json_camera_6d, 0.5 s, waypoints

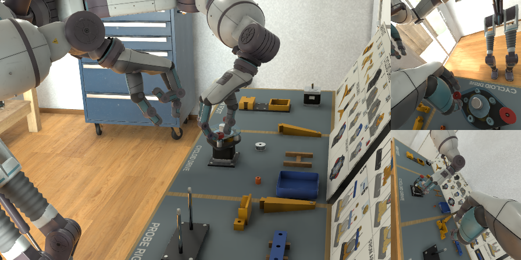R -64 -36 1257, 33 92 23, 84 -40 36, 11, tips 22 36 153, 23 81 155, 9 54 92. L 64 1 1538, 5 92 39, 86 -24 46, 26, tips 22 -35 153, 33 -81 154, 9 -81 154. Base. Camera 691, -4 -93 -37
{"right": {"position": [-0.064, -0.036, 1.257], "rotation": [-0.419, -0.073, 0.905, 0.845, -0.396, 0.360], "gripper": 0.011, "thumb": [0.022, 0.036, 0.153], "index": [0.023, 0.081, 0.155], "middle": [0.009, 0.054, 0.092]}, "left": {"position": [0.064, 0.001, 1.538], "rotation": [-0.516, -0.315, 0.796, 0.855, -0.242, 0.458], "gripper": 0.026, "thumb": [0.022, -0.035, 0.153], "index": [0.033, -0.081, 0.154], "middle": [0.009, -0.081, 0.154]}, "base": [0.000, 0.000, 0.000]}

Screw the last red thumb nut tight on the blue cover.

{"right": {"position": [-0.064, -0.036, 1.257], "rotation": [-0.419, -0.072, 0.905, 0.846, -0.394, 0.360], "gripper": 0.012, "thumb": [0.022, 0.035, 0.153], "index": [0.023, 0.080, 0.155], "middle": [0.008, 0.054, 0.093]}, "left": {"position": [0.063, -0.001, 1.537], "rotation": [-0.988, -0.020, 0.151, 0.147, -0.375, 0.915], "gripper": 0.026, "thumb": [0.022, -0.034, 0.153], "index": [0.033, -0.081, 0.154], "middle": [0.009, -0.081, 0.154]}, "base": [0.000, 0.000, 0.000]}
